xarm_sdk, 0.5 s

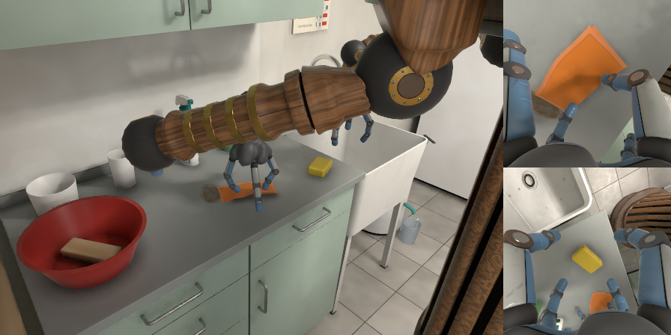R 520 -286 148, 0 0 -100, -34 94 0, 135, tips 0 -77 179, 78 0 179, 0 77 179, -77 0 179. L 585 94 42, 0 0 -100, -50 -87 0, 70, tips 0 48 179, 140 0 163, 0 -42 178, -146 0 157. Camera -154 727 664, 66 -57 -49, -65 -76 1
right.set_servo_cartesian([519.9, -285.7, 148.1, -180.0, 0.1, -160.2])
right.set_gripper_position(587)
right.move_thumb(0.0, -77.3, 178.7)
right.move_index(77.9, 0.2, 179.1)
right.move_middle(0.3, 77.3, 179.2)
right.move_ring(-76.9, -0.1, 179.1)
left.set_servo_cartesian([584.9, 94.5, 41.6, -179.8, 0.1, -30.0])
left.set_gripper_position(305)
left.move_thumb(0.0, 47.8, 178.7)
left.move_index(139.8, -0.2, 162.9)
left.move_middle(0.2, -41.9, 178.3)
left.move_ring(-146.2, 0.0, 157.4)

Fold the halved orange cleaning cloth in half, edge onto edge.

right.set_servo_cartesian([520.1, -285.8, 148.1, -180.0, 0.1, -160.2])
right.set_gripper_position(586)
right.move_thumb(0.0, -76.9, 179.2)
right.move_index(77.7, 0.1, 179.1)
right.move_middle(0.2, 77.6, 179.0)
right.move_ring(-77.0, -0.1, 179.0)
left.set_servo_cartesian([584.1, 95.4, 17.5, -179.8, 0.0, -30.0])
left.set_gripper_position(304)
left.move_thumb(0.0, 45.8, 178.7)
left.move_index(145.8, -0.2, 157.9)
left.move_middle(0.2, -44.9, 178.3)
left.move_ring(-146.3, 0.3, 157.1)
